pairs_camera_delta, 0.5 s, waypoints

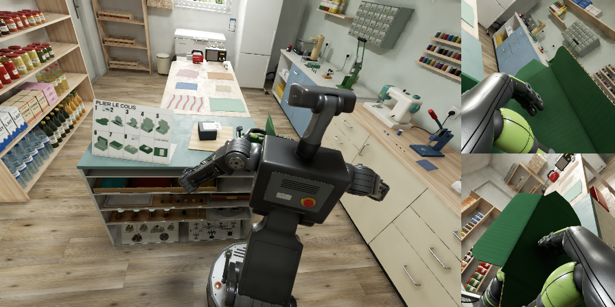R 259 -62 1188, -99 -10 -7, 1 -63 78, 96, tips 15 -12 123, 21 105 124, 4 107 126, -13 107 122, -28 104 102. L 196 -108 1231, 99 5 13, 7 64 -77, 66, tips 15 10 124, 21 -71 126, 4 -71 126, -17 -142 101, -37 -122 87. Base. Camera 1701, 12 -77 -63

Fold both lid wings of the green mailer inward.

R: position x=-18 y=+0 z=-4 rotation rx=+0.1 ry=+0.1 rz=+0.0 thumb thumb_x=+0 thumb_y=+0 thumb_z=+0 index index_x=+1 index_y=-1 index_z=+0 ring ring_x=+0 ring_y=-1 ring_z=+0 little little_x=+0 little_y=+0 little_z=+0 | L: position x=+12 y=+4 z=-3 rotation rx=+0.0 ry=+0.0 rz=-0.1 grip=+1 thumb thumb_x=+0 thumb_y=+0 thumb_z=+1 index index_x=+0 index_y=+0 index_z=+0 middle middle_x=+0 middle_y=+0 middle_z=+0 ring ring_x=+0 ring_y=+1 ring_z=+1 little little_x=+0 little_y=+0 little_z=+0 | base forward=+0 left=+0 turn_left=+0.0
